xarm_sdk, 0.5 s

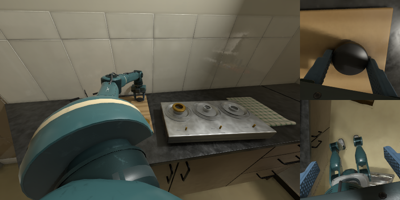R 403 -107 479, 0 0 -100, 0 -100 0, 110. L 345 729 29, 0 0 -100, 80 -60 0, 59. Base. Head 60 34. Camera 73 77 494, 41 72 -56, 87 -50 0
right.set_servo_cartesian([402.7, -107.3, 479.2, -180.0, 0.0, -0.1])
right.set_gripper_position(850)
left.set_servo_cartesian([344.9, 729.3, 28.7, 180.0, -0.1, 53.4])
left.set_gripper_position(457)
base.move(0.0, 0.0, 0.0)
head.move(60.2, 34.3)

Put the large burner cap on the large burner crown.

left.set_servo_cartesian([343.5, 729.0, 37.7, 180.0, -0.1, 53.4])
left.set_gripper_position(358)
base.move(0.0, -0.1, 0.0)
